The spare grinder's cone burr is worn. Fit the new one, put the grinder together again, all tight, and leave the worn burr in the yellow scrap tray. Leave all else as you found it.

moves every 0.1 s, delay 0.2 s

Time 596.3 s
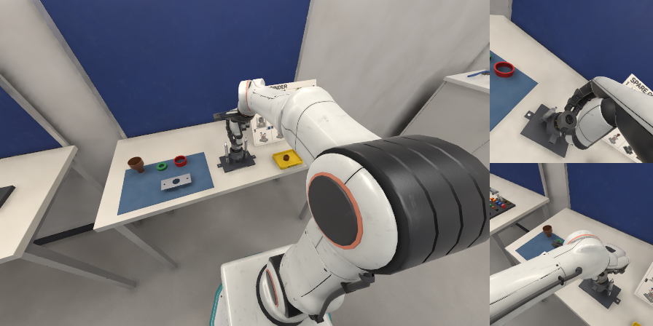C546 R489616397500600500465499594039t522531677i534591678m508592678r486561579l469559572e529532269

R500502500
R500501500
hold
R501500499
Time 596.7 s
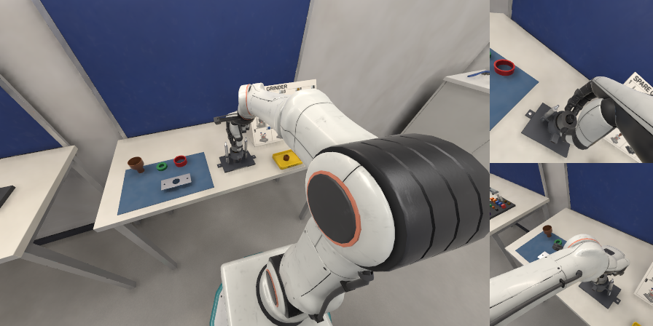C546 R488619397500600500465499594039t521531677i533591678m509592678r486561579l469559572e529532270

hold
hold
R500499500
R499500500
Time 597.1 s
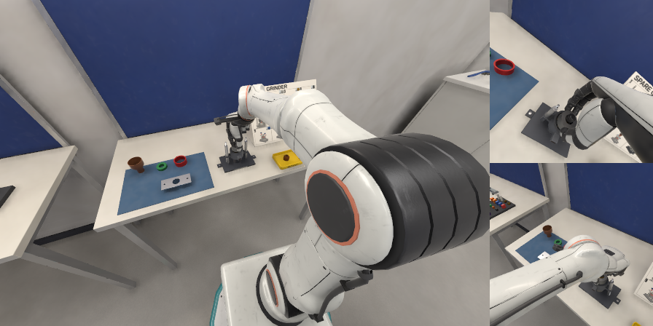C546 R489620397500600500465500594039t521531677i533591678m509592679r486561579l469559572e529532270

hold
R500500499
R500501499
R500501499
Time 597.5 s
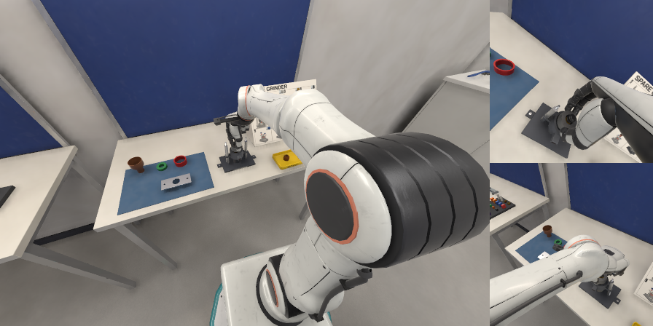C546 R488620397500600500465500594039t521531677i533591678m509592679r486561579l469559572e529532270

R501501499
R501501499
hold
R501501500
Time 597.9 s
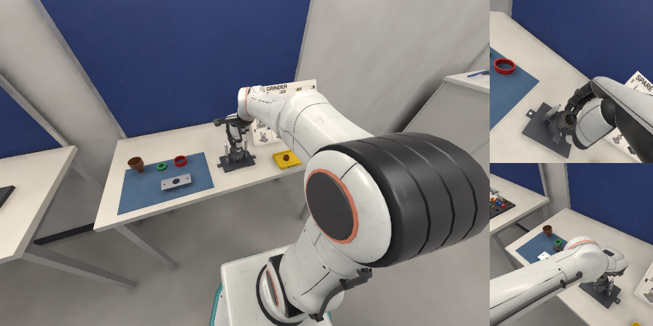C546 R488621397500600500465499594039t521531677i533591678m509592679r486561579l469559572e529532270

R501501500
R501501499
hold
hold
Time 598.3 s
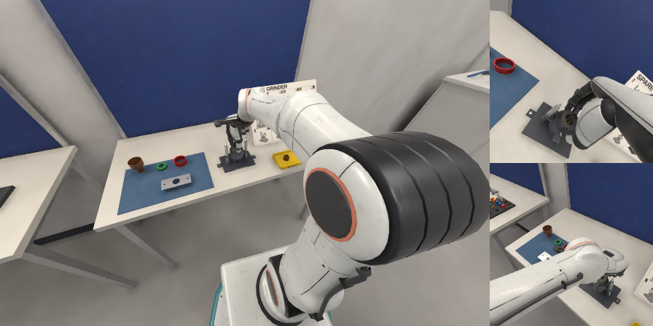C546 R488622397500600500465500594039t521531677i533591678m509592678r486561579l469559572e529532271

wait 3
R500500500
hold
R500500499
hold
hold
Rt502520496i499487496m500492497
Rt501507499i500496499m500497499
Rt500499500i500501500m500501500
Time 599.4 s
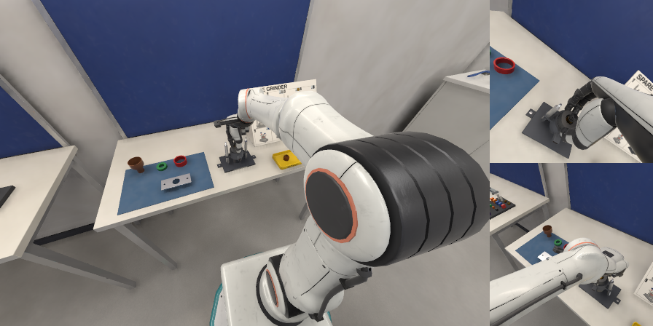C546 R488622397500600501465499594039t521531677i533591678m509592678r486561579l469559572e529532271

Rt500499500i499502500
Rt500499500i499502500m500502500
Rt500498500i500502500m500502500
R500500500t500495500i500507500m500507500r500499502l500499502
Rt501491500i500514500m500514500r500496504
